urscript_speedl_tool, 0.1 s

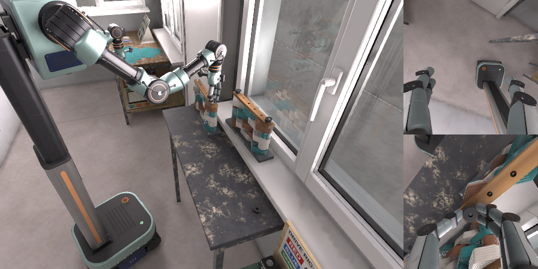R 55 581 1000, -1 100 -1, 38 1 92, 21, tips 0 -22 146, 12 17 147, -12 16 147. L -478 608 1379, 0 100 0, 65 0 -76, 126, tips 0 75 145, 12 -74 147, -12 -74 147. Base. Camera 782, 0 62 78, 100 0 0

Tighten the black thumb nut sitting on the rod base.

speedl(in_tool([0.000, 0.000, 0.000, 0.00, 0.00, 0.00]), a=5) # right
rq_move(246) # right
set_thumb([0.000, 0.017, -0.002]) # right
set_index([0.000, -0.012, -0.003]) # right
set_middle([0.000, -0.012, -0.001]) # right
speedl(in_tool([0.000, 0.000, 0.000, 0.00, 0.00, 0.00]), a=5) # left
rq_move(0) # left
set_thumb([0.000, 0.000, 0.000]) # left
set_index([0.000, 0.000, 0.000]) # left
set_middle([0.000, 0.000, 0.000]) # left
set_base([0.000, 0.000, 0.00])
